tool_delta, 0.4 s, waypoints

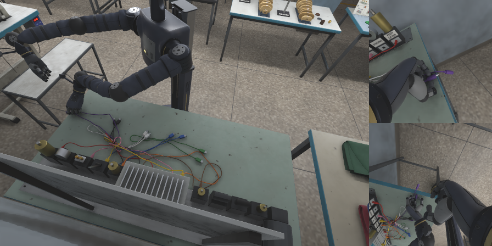R -740 709 762, 73 34 -59, -27 94 21, 10, tips 18 29 107, 18 65 108, 6 43 74, -10 41 66, -22 40 59. L -615 863 665, -25 97 6, 23 0 97, 6, tips 18 -32 106, 18 -63 108, 6 -43 74, -10 -40 66, -21 -39 60. Base. Camera 862, 4 82 57, 100 -5 0

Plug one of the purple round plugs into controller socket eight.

R500500500500500500501t500500499i500501500m500500500r500500500l500500500 L498500505500500500500t500500500i500500500m500500499r500499500l499500500
